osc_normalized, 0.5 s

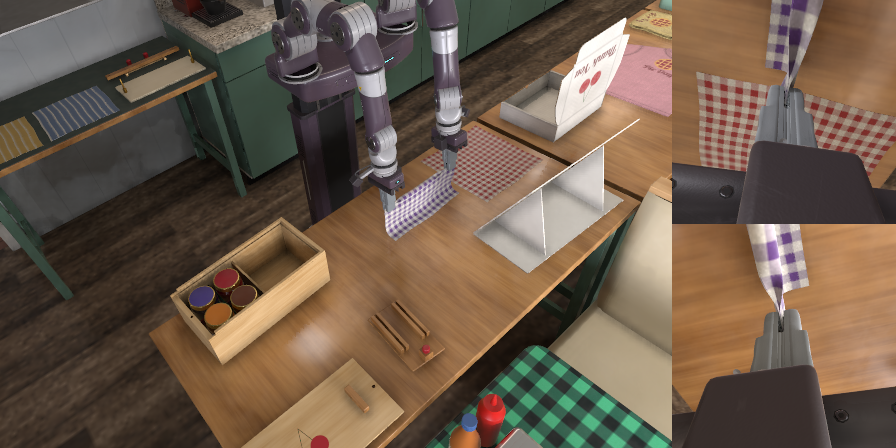R 451 -201 108, 10 0 -100, 99 3 10, 2. L 444 47 109, 10 1 -99, -99 -3 -10, 2. Base. Camera 1230 -856 1092, -60 36 -71, 60 79 -10

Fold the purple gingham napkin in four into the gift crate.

[-0.192, 0.000, -0.183, 0.009, -0.196, 0.004, 0.98, -0.184, -0.012, -0.186, 0.003, -0.184, -0.002, 0.98, 0.000, 0.000, 0.000]
